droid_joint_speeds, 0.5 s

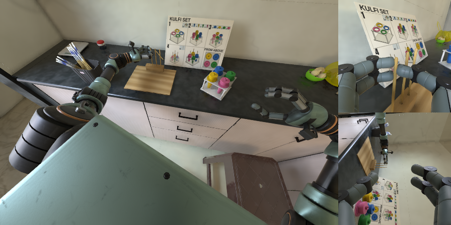R joints 22 23 107 112 -84 -52, 479 -102 251, 0 100 0, 0 0 100, 52, tips 0 -35 146, 12 34 147, -12 34 147. L joints 27 48 54 131 -54 1, 676 519 148, 88 -48 0, -48 -88 0, 1, tips 0 11 129, 12 -7 130, -12 -8 130. Torso joints 646. Base. Head 32 57. Camera 113 38 544, 46 29 -84, 53 -85 0

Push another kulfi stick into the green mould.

[0.00, 0.00, 0.00, 0.00, 0.00, 0.00, 0.58, 0.000, 0.000, 0.000, 0.000, 0.000, 0.000, 0.000, 0.000, 0.000, 0.00, 0.01, 0.02, -0.01, 0.01, 0.02, 1.00, 0.000, 0.000, 0.000, 0.000, 0.000, 0.000, 0.000, 0.000, 0.000, 0.000, 0.000, 0.000, 0.000, 0.00, 0.00]
